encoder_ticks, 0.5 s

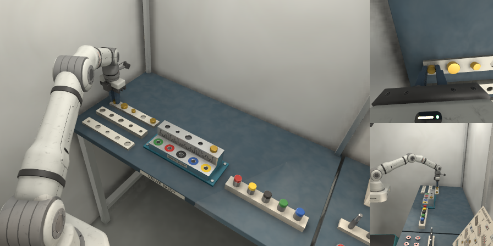R joints -23 63 54 0 62 32, 725 280 27, 1 0 -100, -16 -99 0, 20. Torso joints 523. Base. Camera -104 -415 850, 68 28 -67, 42 -90 5
1788,2770,2664,2047,2754,2411,20,523,0,0,2048

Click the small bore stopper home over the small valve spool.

1804,2704,2711,2047,2773,2394,0,523,0,0,2048
